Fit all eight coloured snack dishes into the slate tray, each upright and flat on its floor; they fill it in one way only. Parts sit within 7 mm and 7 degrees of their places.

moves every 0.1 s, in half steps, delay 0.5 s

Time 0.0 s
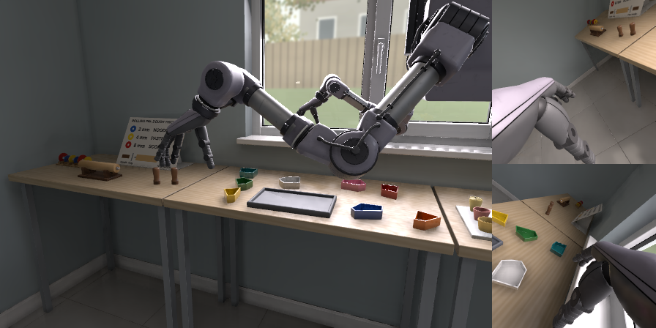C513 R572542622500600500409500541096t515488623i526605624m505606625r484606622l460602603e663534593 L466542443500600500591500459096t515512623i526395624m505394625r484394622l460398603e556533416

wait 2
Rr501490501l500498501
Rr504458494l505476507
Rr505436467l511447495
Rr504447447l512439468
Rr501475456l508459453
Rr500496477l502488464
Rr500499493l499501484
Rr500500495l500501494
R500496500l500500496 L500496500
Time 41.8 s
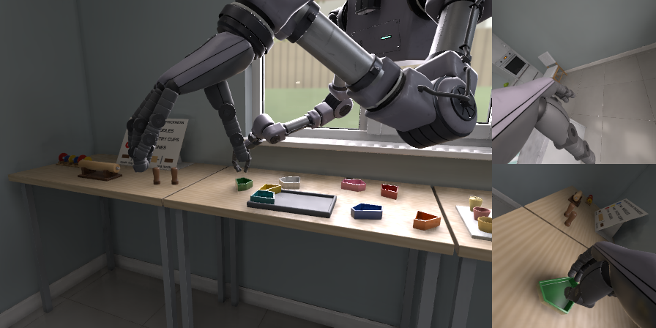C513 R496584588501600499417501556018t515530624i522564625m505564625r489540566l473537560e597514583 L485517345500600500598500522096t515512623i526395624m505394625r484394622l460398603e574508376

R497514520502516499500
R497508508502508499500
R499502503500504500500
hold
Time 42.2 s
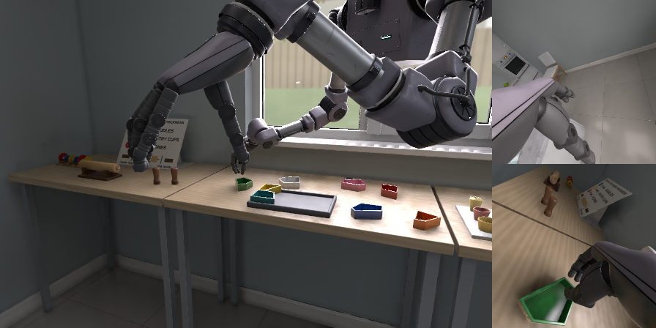C513 R494588596500600500433501574018t515530624i522564625m505564625r489540566l473537560e591518579 L485517345500600500598500522096t515512623i526395624m505394625r484394622l460398603e574508376

hold
hold
R498504501
R499510503
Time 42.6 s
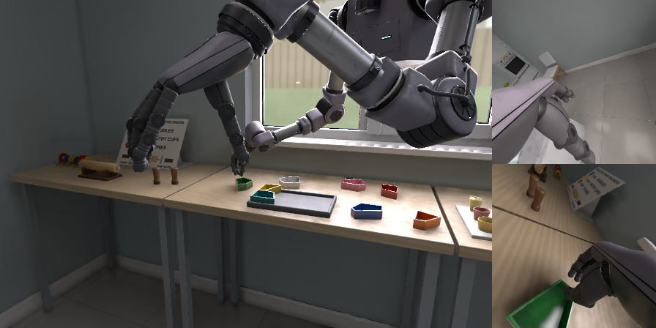C513 R493591599500600500441500581018t515530624i522564625m505564625r489540566l473537560e587519577 L485517345500600500598500522096t515512623i526395624m505394625r484394622l460398603e574508376

R499516503
R501522502
R500524500501498502500
R500522500
R498516501
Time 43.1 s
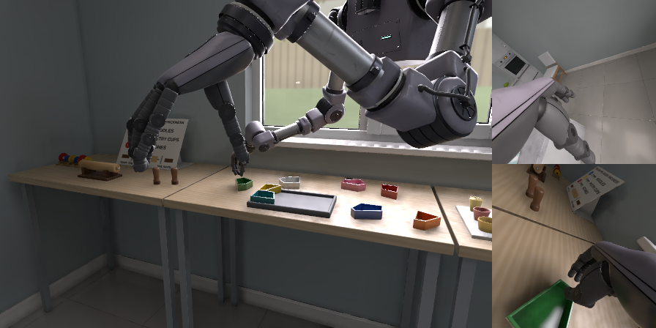C513 R493591599500600500441500581018t515530624i522564625m505564625r489540566l473537560e587519577 L485517345500600500598500522096t515512623i526395624m505394625r484394622l460398603e574508376

R498510501
hold
hold
hold
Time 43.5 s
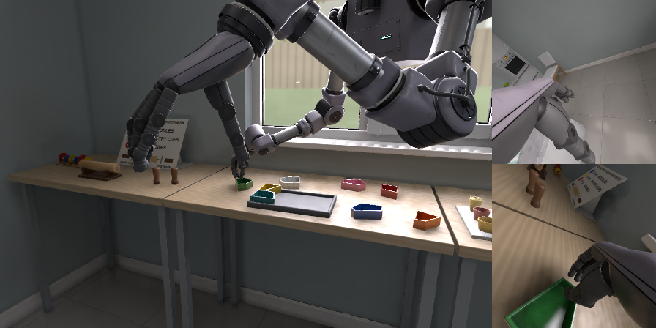C513 R493595600500600500441500581018t515530624i522564625m505564625r489540566l473537560e586521575 L485517345500600500598500522096t515512623i526395624m505394625r484394622l460398603e574508376

Rt500501500i500499500m500499500
Rt500504500i500495500m500496500
hold
Ri500495500m500496500
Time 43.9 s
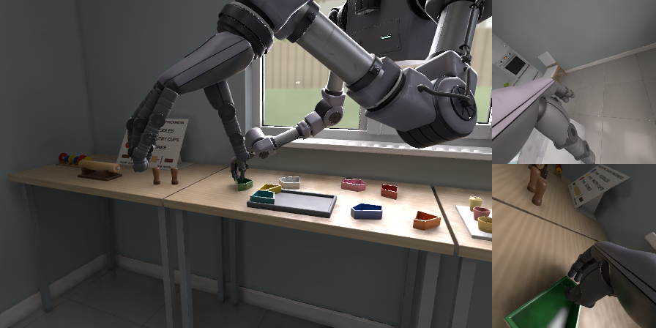C513 R493597600500600500440500580018t515530624i522564625m505564625r489540566l473537560e585521574 L485517345500600500598500522096t515512623i526395624m505394625r484394622l460398603e574508376

Rt500503500i500495500m500496500
Ri500495500m500496500
Rt500503500i500495500m500495500
Rt500503500i499494499m500495500
Rt500503500i500499499m500495500
Rt500500501i500499499m500498500
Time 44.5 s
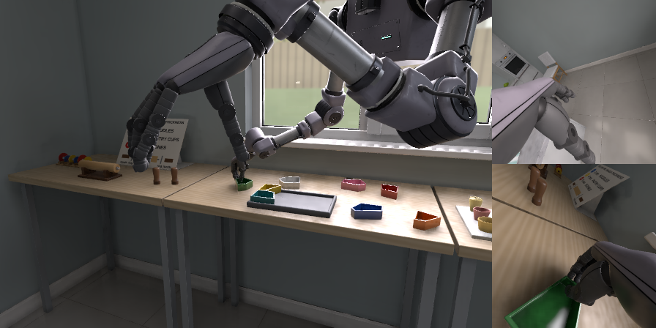C513 R493597600500600500440500580010t515534624i521559625m505560625r489540566l473537560e585521574 L485517345500600500598500522096t515512623i526395624m505394625r484394622l460398603e574508376

Rt501509497i500494498m500497498r500500499l500500499
Rt502520492i499488496m500492495r500500497l500500497
Rt503527487i499485494m500489493
Rr500500497
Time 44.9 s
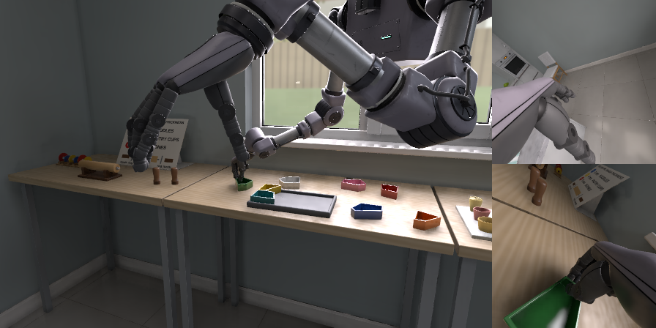C513 R493597600500600500440500580002t515537624i521554626m505554625r489540566l473537560e585521574 L485517345500600500598500522096t515512623i526395624m505394625r484394622l460398603e574508376

Rt503526488i499484493m500488493r500500497l500500498
Rm500488494l500500498
Rr500500497l500500498
Ri499485494r500500497l500500498
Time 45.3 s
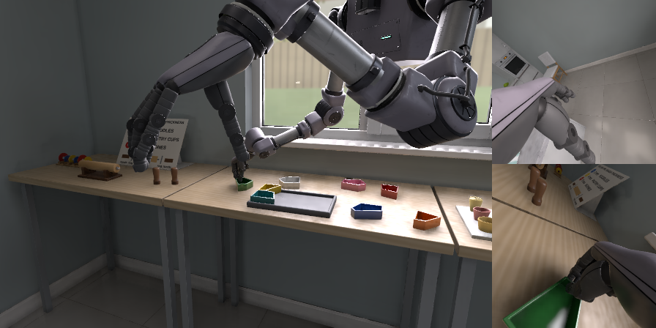C513 R493597600500600500440500580000t515538624i521553625m505552625r489540565l473537559e585521574 L485517345500600500598500522096t515512623i526395624m505394625r484394622l460398603e574508376

R500494500
R500486500t504526488r500501497l500501498
R500476500
R497470499
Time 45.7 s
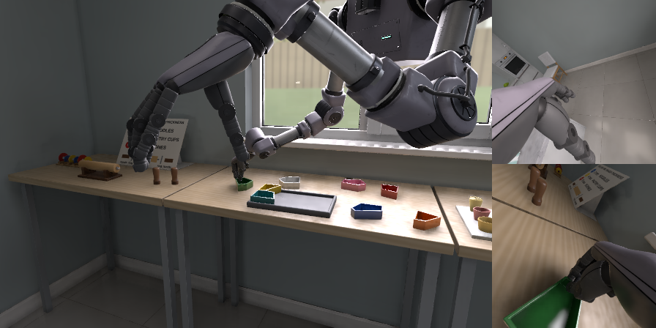C513 R493597600500600500441500580000t515539624i521552625m505552624r489540561l473537555e585521574 L485517345500600500598500522096t515512623i526395624m505394625r484394622l460398603e574508376

R501464497502502499500m500489494r500501499l500501498
R505460493500504500500
R518462486500510500500
R528468476500516500500
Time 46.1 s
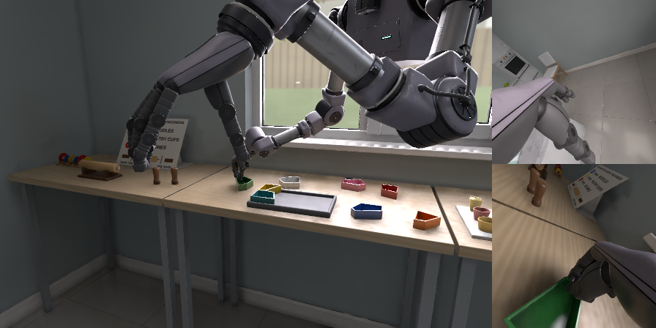C513 R493596600500600500441500580000t515539624i521552626m505551625r488541557l473538553e586521574 L485517345500600500598500522096t515512623i526395624m505394625r484394622l460398603e574508376

R546476463499524498500r500501500l500501500
R556482453499530498500
R562490450500534500500
R563496452500534500500
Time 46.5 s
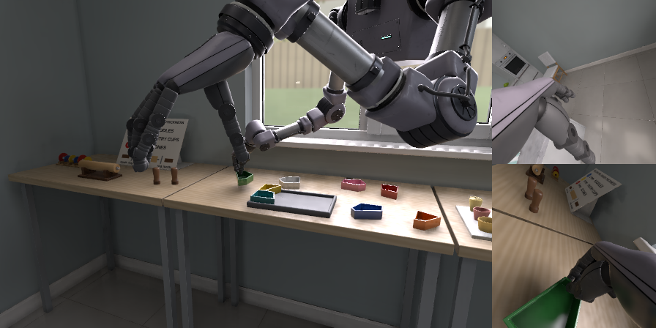C513 R494588599499600501442499582000t515539624i521552626m505551625r488542556l473539551e588519578 L485517345500600500598500522096t515512623i526395624m505394625r484394622l460398603e574508376

R563500452500534500500
R564500451500534500500
R562500450499534498500
R562500450499536498500
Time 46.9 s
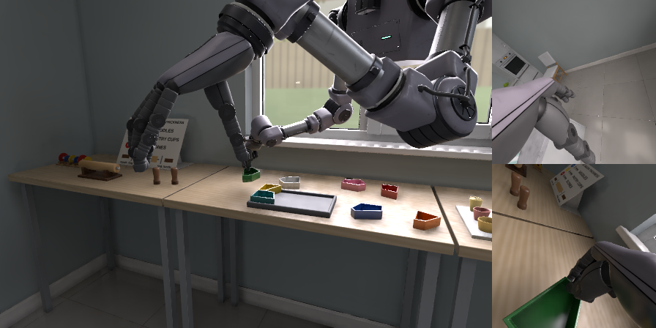C513 R504583591499600501458499591000t515539624i521552626m505551625r488543556l472540551e594520575 L485517345500600500598500522096t515512623i526395624m505394625r484394622l460398603e574508376

R564500449500536500500
R564500446500534500500
R564504449500534500500
R558508452500534500500
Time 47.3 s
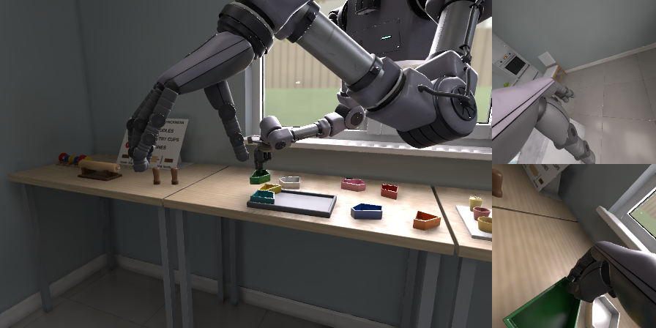C513 R517583580499600502482498598000t515539624i521552626m505551625r488543556l472540551e603524564 L485517345500600500598500522096t515512623i526395624m505394625r484394622l460398603e574508376

R555510458499530498500
R547510464499524498500
R534506475500516500500
R521504484498510501500
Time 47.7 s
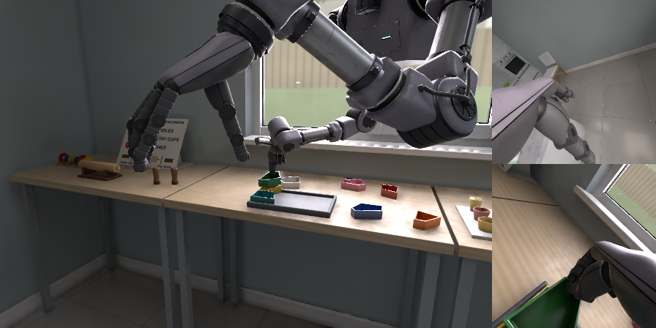C513 R531583570499600502508498600000t515539624i521552626m505551625r488543556l472540551e610526550 L485517345500600500598500522096t515512623i526395624m505394625r484394622l460398603e574508376

R508502494498506501500
R502500499
hold
hold
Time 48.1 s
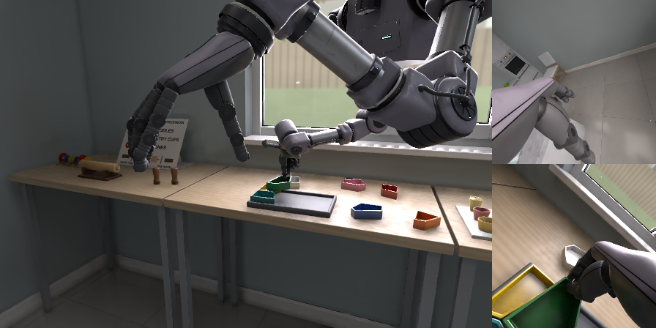C513 R542585561500600502529498596000t515539624i521552626m505551625r488543556l472540551e616526537 L485517345500600500598500522096t515512623i526395624m505394625r484394622l460398603e574508376

R500500500
R503504501494500505500
R506510499489500510500
R507510501491500509500
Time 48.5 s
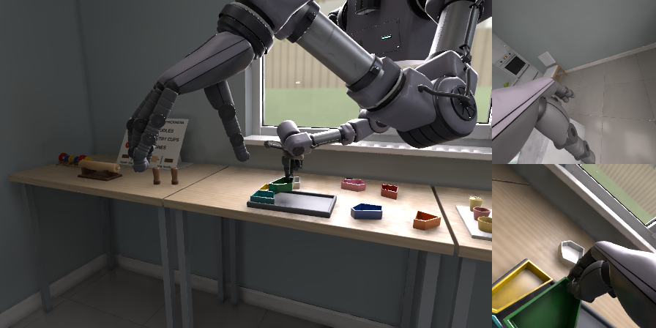C513 R543585560499600502531498595000t515539624i521552626m505551625r488543556l472540551e616525536 L485517345500600500598500522096t515512623i526395624m505394625r484394622l460398603e574508376

R502506499
R500504500
R500506500i499485493m500490494
R500508500
R499510498
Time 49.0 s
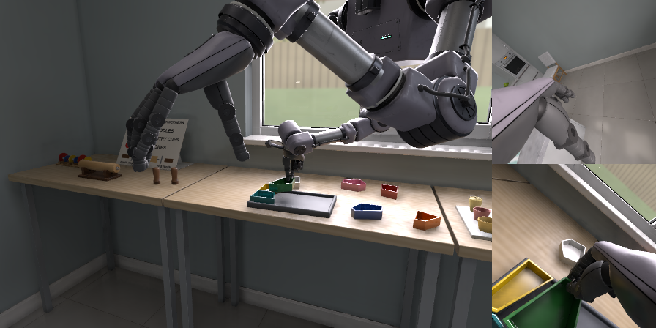C513 R544586560496600498531503595000t515539624i521552626m505551625r488543556l472540551e619525538 L485517345500600500598500522096t515512623i526395624m505394625r484394622l460398603e574508376

R497510499
R500510500
R501510502
R501510502499500503500
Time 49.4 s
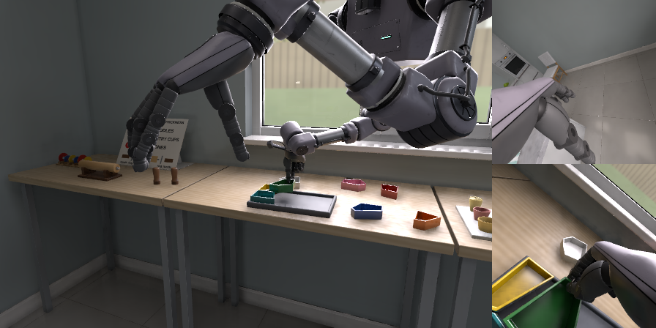C513 R544588560494600497531505595000t515539624i521552626m505551625r488543556l472540551e620524538 L485517345500600500598500522096t515512623i526395624m505394625r484394622l460398603e574508376

R500510500
R500512500
R499512498t504527487m500491495
R499508498
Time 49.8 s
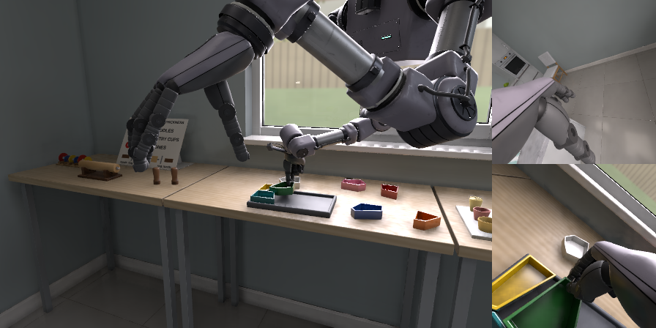C513 R544590560494600497531505595000t515539624i521552625m505551624r488543556l472540551e619524538 L485517345500600500598500522096t515512623i526395624m505394625r484394622l460398603e574508376

R499506498
R502504499
hold
hold
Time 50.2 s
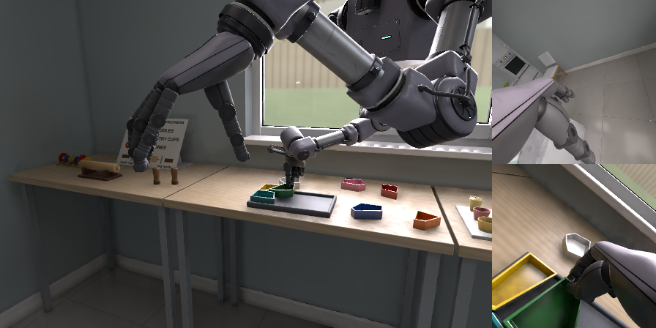C513 R544593560493600496531505595000t515538624i521552625m505551624r488543556l472540551e619524538 L485517345500600500598500522096t515512623i526395624m505394625r484394622l460398603e574508376

hold
hold
R498500501
R496500502
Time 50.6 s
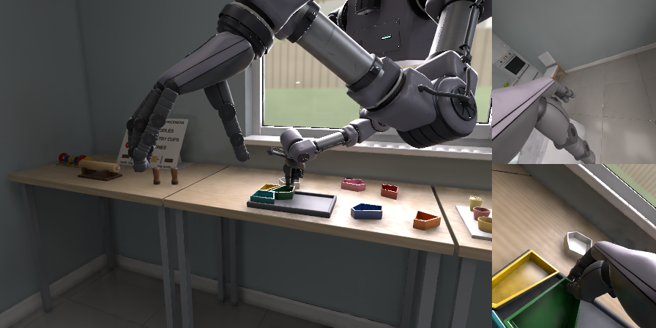C513 R544594559493600496531505595000t515539624i521552625m505552624r488543556l472540551e619525538 L485517345500600500598500522096t515512623i526395624m505394625r484394622l460398603e574508376

R496500505
R496500505498502501500
R494500505
R494500505
R494500505498500501500
R493500504496502502500
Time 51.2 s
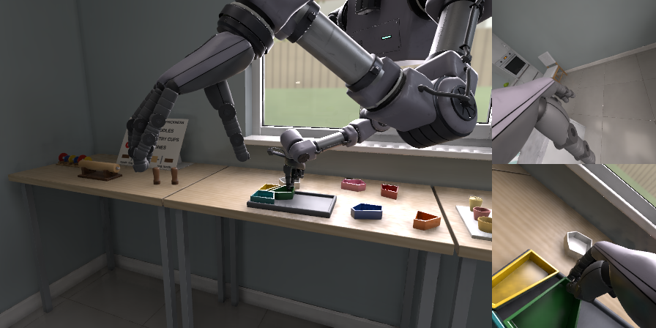C513 R544594559493600496531506595000t515539624i521552625m505552624r488543556l472540551e618525538 L485517345500600500598500522096t515512623i526395624m505394625r484394622l460398603e574508376

R493500504
R495500503
hold
hold
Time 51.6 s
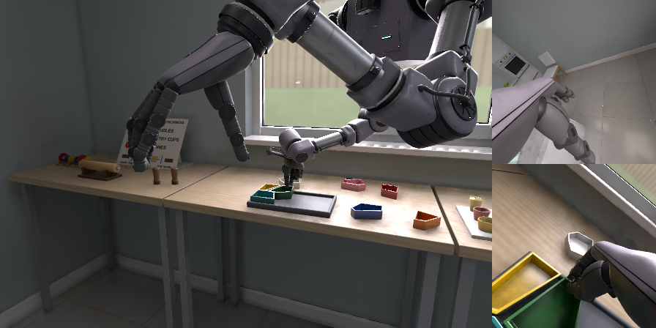C513 R543595561493600496532506595000t515539624i521552625m505552624r488543556l472540551e617525540 L485517345500600500598500522096t515512623i526395624m505394625r484394622l460398603e574508376

hold
R498500501t503520492i499489496m500494497
Rt501506498i500497499m500498499
Rt500499500i500501500m500501500
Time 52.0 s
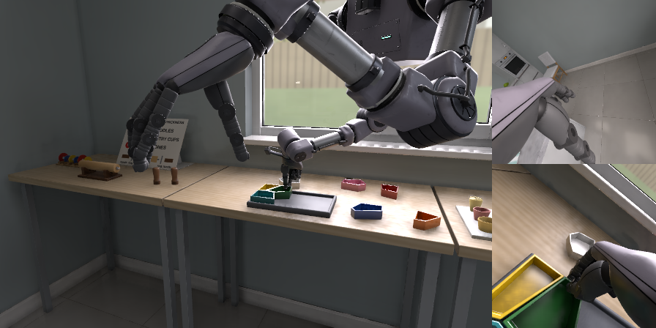C513 R541595561492600494533508594000t515539624i521552625m505552624r488543556l472540551e616525541 L485517345500600500598500522096t515512623i526395624m505394625r484394622l460398603e574508376

hold
Ri500501500m500501500
Rt500500499i500501500m500501500
Rt500497500i500503500m500503500
Rt500494500i501512501m500508500r500499503l500499503
Rt500494500i501508499r500499505l500498505
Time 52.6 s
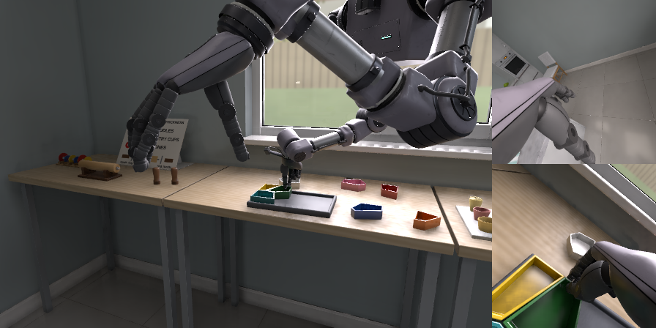C513 R541595561492600494533508594001t515537624i521553626m505553625r488543556l472540551e616525541 L485517345500600500598500522096t515512623i526395624m505394625r484394622l460398603e574508376

Rt500497500i500505499r500499505l501498506
Rt500501500r500499505l500499505
Ri500499500r500499505
Rr500499504l500500502
hold
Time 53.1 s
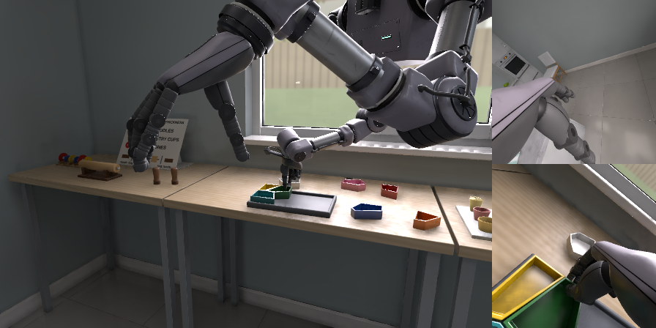C513 R541595561492600494533508594012t515533624i522560626m505558625r488542558l472539553e616525541 L485517345500600500598500522096t515512623i526395624m505394625r484394622l460398603e574508376

hold
R501494502t500498500i500502500m500502500
R501486502
R501474502
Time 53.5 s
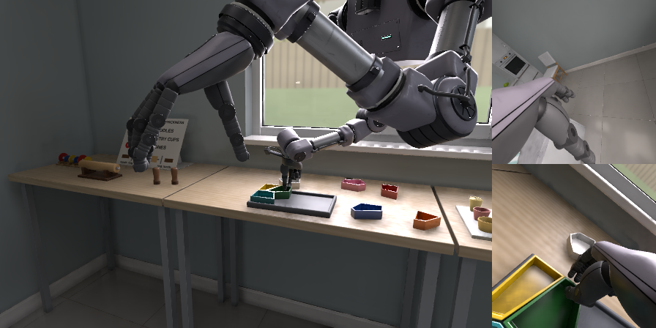C513 R541595561492600494533508594015t515532624i522562625m505562625r489541564l473538558e616525541 L485517345500600500598500522096t515512623i526395624m505394625r484394622l460398603e574508376

R499466503499498498500
R498466514499488498500
R499472528502476499500
R503482537502470499500
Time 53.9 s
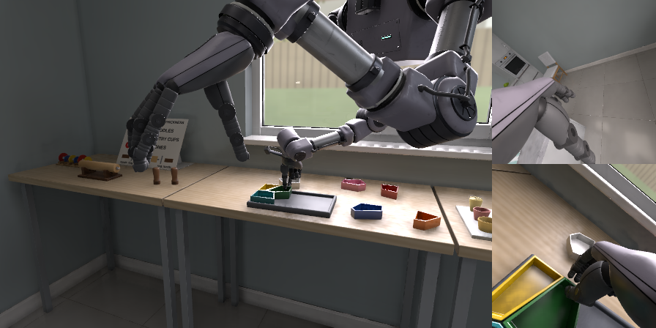C513 R541593562492600494533508594017t515531624i522563625m505563625r489541565l473538559e617525542 L485517345500600500598500522096t515512623i526395624m505394625r484394622l460398603e574508376

R502490539501466497500
R502494542503466496500
R502496542504466498500
R502498539502466499500
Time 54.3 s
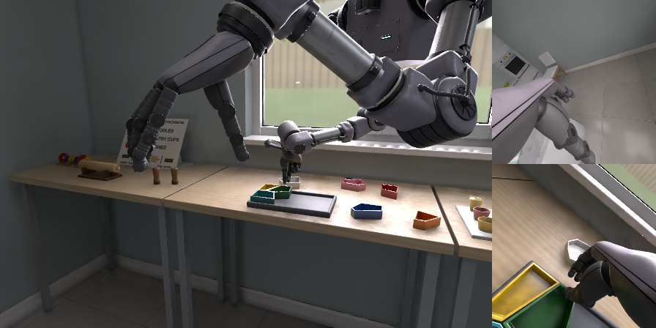C513 R541587563493600494527508596018t515530624i522564625m505563625r489541565l473538559e618524544 L485517345500600500598500522096t515512623i526395624m505394625r484394622l460398603e574508376

R503498541502466499500
R503498544503466501500
R503498541503466501500
R502500539502466499500
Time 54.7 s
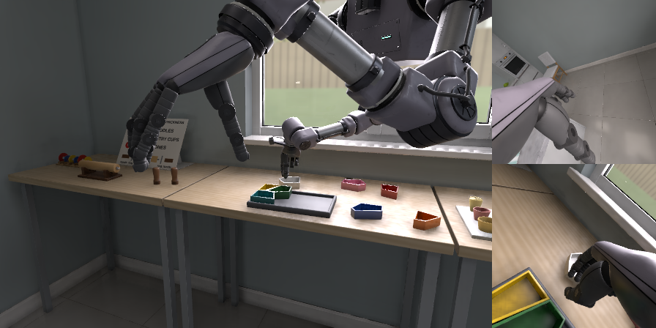C513 R542585572497600494503506600018t515530624i522564625m505563625r489541565l473538559e622520555 L485517345500600500598500522096t515512623i526395624m505394625r484394622l460398603e574508376

R501502540504466498500
R502508542504466500500
R502512539503466501500
R502514539503466501500
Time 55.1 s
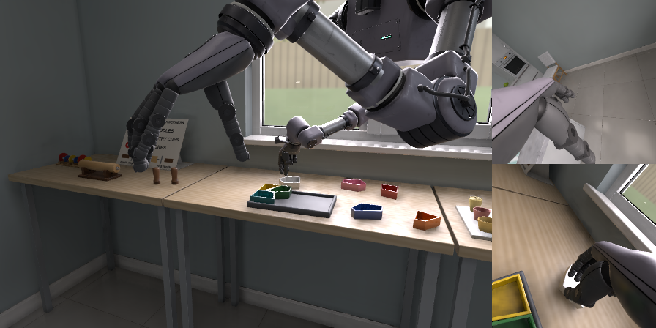C513 R542585581498600495478504598018t515530624i522564625m505563625r489541565l473538559e626512568 L485517345500600500598500522096t515512623i526395624m505394625r484394622l460398603e574508376

R502514539503466501500
R502514535503470501500
R503512528503474501500
R502510521500480500500
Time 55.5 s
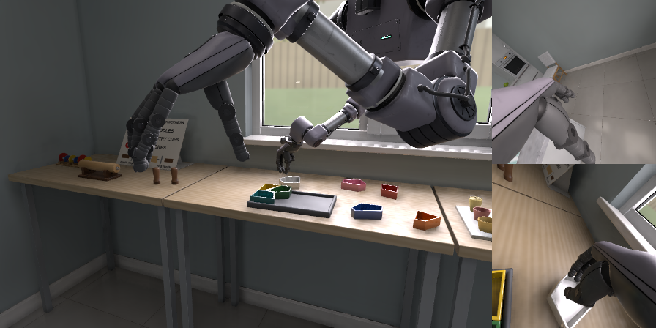C513 R543586589500600497455502589018t515530624i522564625m505563625r489541565l473538559e627503582 L485517345500600500598500522096t515512623i526395624m505394625r484394622l460398603e574508376

R503508514500488500500
R502504508
hold
hold
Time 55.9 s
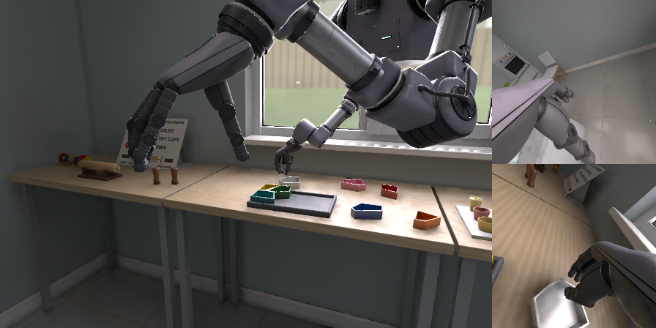C513 R543589597501600500435501576018t515530624i522564625m505563625r489541565l473538559e625494591 L485517345500600500598500522096t515512623i526395624m505394625r484394622l460398603e574508376

R498504501
R496510502
R496516502
R496520502501500502500
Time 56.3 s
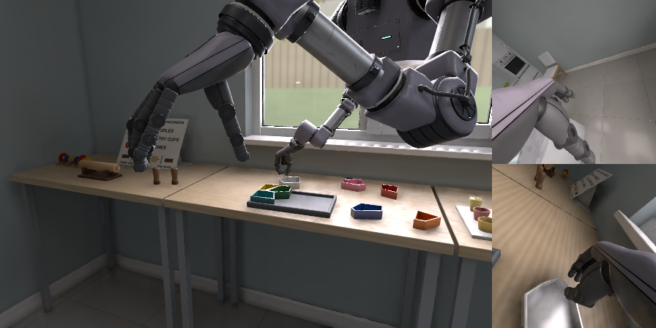C513 R544590600501600500429501571018t515530624i522564625m505563625r489541565l473538559e624491594 L485517345500600500598500522096t515512623i526395624m505394625r484394622l460398603e574508376

R498524501
R496522502
R496516502
R498508501
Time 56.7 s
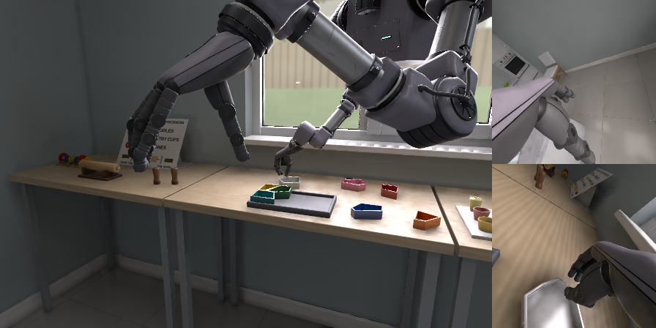C513 R543592600500600500429501571018t515530624i522564625m505563625r489541565l473538559e624492594 L485517345500600500598500522096t515512623i526395624m505394625r484394622l460398603e574508376

R500504500
hold
hold
hold
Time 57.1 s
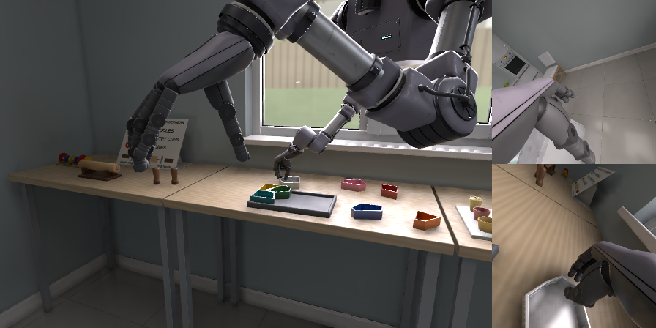C513 R542597601500600500430500571018t515530624i522564625m505563625r489541565l473538559e623498589 L485517345500600500598500522096t515512623i526395624m505394625r484394622l460398603e574508376

Rt500503500i500497500m500497500
Rt500504500i500496500m500496500
Rt500504500i500496500
Rt500504500i500495500m500496500
Rt500503500i500496500m500496500
Rt500503500i500495500m500496500
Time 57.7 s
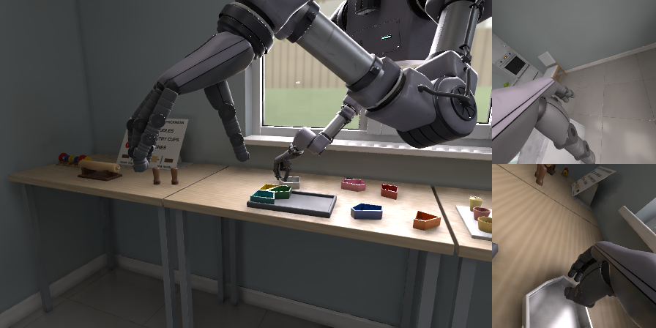C513 R542597601500600500429500571018t515530624i522564625m505563625r489541565l473538559e623498589 L485517345500600500598500522096t515512623i526395624m505394625r484394622l460398603e574508376

Rt500499500i500495500m500496500
Ri500495500m500496500
Ri500496500m500496500
Rt501505499i500498499m500499499
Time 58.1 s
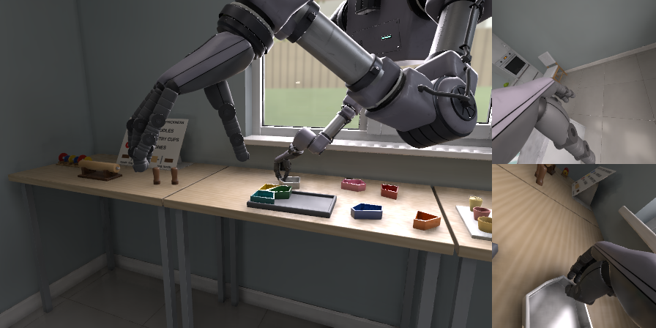C513 R542597601500600500429500571008t515535624i521558625m505559625r489541565l473538559e623498589 L485517345500600500598500522096t515512623i526395624m505394625r484394622l460398603e574508376

Rt502515495i499493497m500495497r500500498l500500499
Rt503525490i499488494m500491494r500500497l500500497
Rt503526488i499486493m500490494
Rt503525489m500490494r500500497
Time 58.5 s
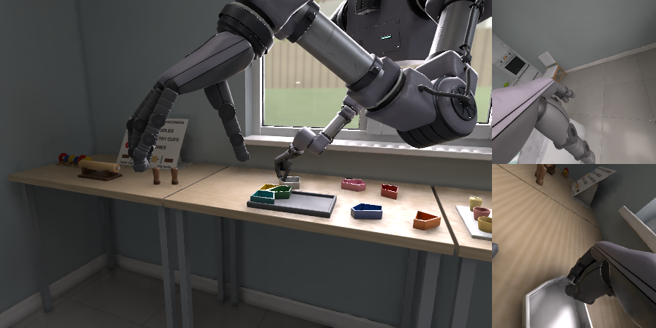C513 R542597601500600500429500571004t515535624i521553626m505554625r489541565l473538559e623498589 L485517345500600500598500522096t515512623i526395624m505394625r484394622l460398603e574508376

Ri499486494m500490495r500500497l500500498
Rl500500498
Rr500500497l500500498
R500496500l500501498
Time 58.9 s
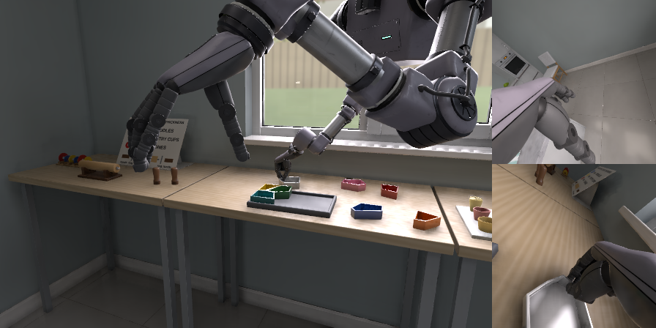C513 R542597600500600500429500571000t515538623i521552625m505552624r489541563l473538557e623498589 L485517345500600500598500522096t515512623i526395624m505394625r484394622l460398603e574508376

R502490499
R503482501r500501498l500501498
R501474502
R497466499500498500500
R499462494500496500500r500501499l500501499
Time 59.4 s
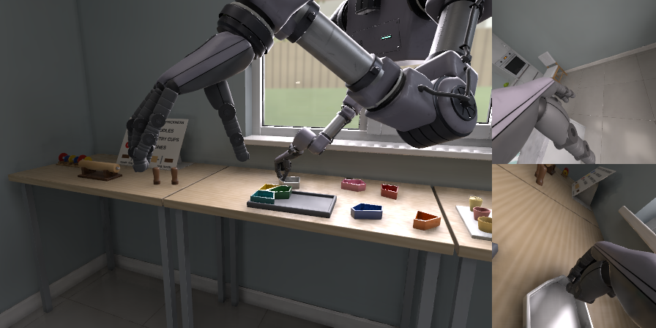C513 R542597601500600500429500571000t515539623i521552625m505552624r489541560l473538555e623498589 L485517345500600500598500522096t515512623i526395624m505394625r484394622l460398603e574508376

R501462484500490500500
R502466470499482498500
R502474456499474498500
R502484447500468500500
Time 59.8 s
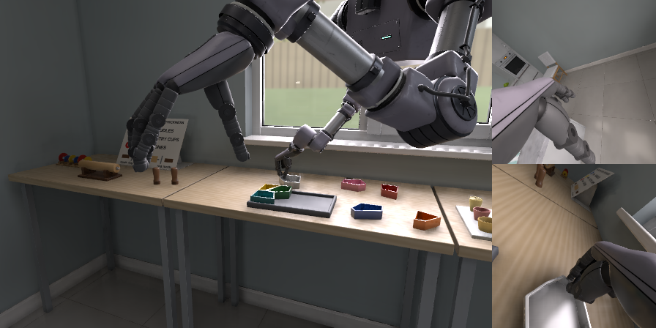C513 R543593601499600500429499571000t515538623i521552625m505551624r488541557l473539552e624493593 L485517345500600500598500522096t515512623i526395624m505394625r484394622l460398603e574508376

R504492446500466500500
R503496444499466498500
R501498445497466499500
R504498446498466501500
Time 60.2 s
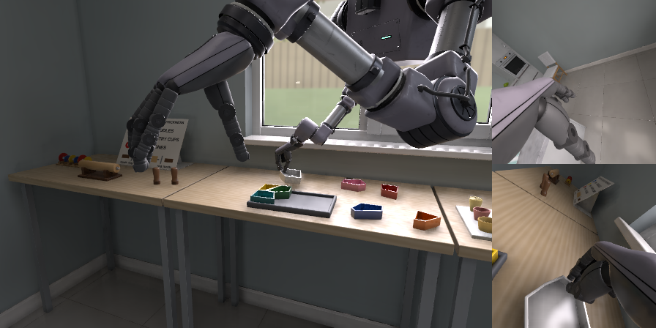C513 R543586597500600500424500566000t515538624i521552625m505551624r488542556l472540551e624488597 L485517345500600500598500522096t515512623i526395624m505394625r484394622l460398603e574508376

R505498445500464500500
R505498445499466498500
R504498444499466498500
R505498445499466498500
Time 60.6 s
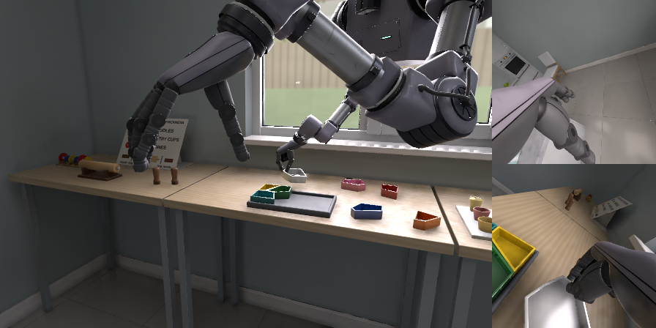C513 R543584586500600501411500545000t515538624i521552625m505551624r488542556l472540551e628488594 L485517345500600500598500522096t515512623i526395624m505394625r484394622l460398603e574508376

R505500445499466498500
R505500445499466498500
R504498444500466500500
R503498444500466500500
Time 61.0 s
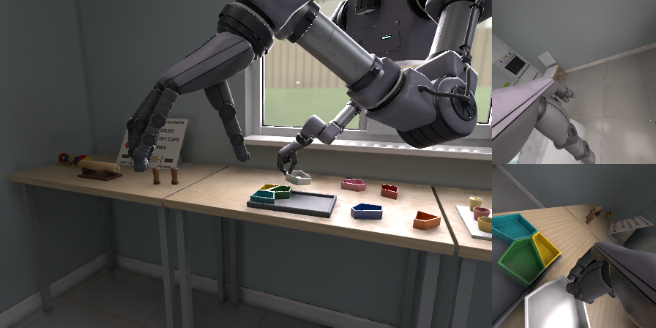C513 R544584574500600501402500521000t515538624i521552625m505551624r488542556l472540551e633491588 L485517345500600500598500522096t515512623i526395624m505394625r484394622l460398603e574508376

R504498446499464498500
R506500447499464498500
R506500447500466500500
R504502444500466500500
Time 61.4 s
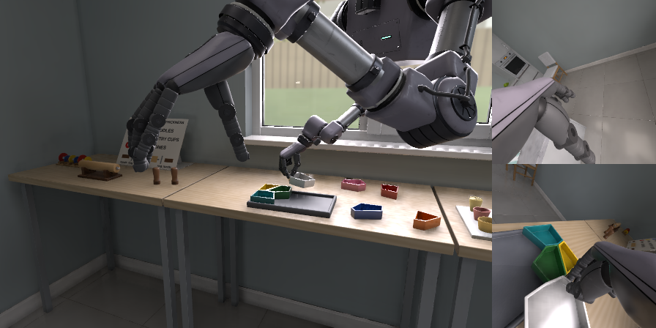C513 R545584562501600501400501497000t515538624i521552625m505551624r488542556l472540551e637495580 L485517345500600500598500522096t515512623i526395624m505394625r484394622l460398603e574508376

R504502448501468497500
R504500455501470497500
R503500467499476498500
R504502478499484498500
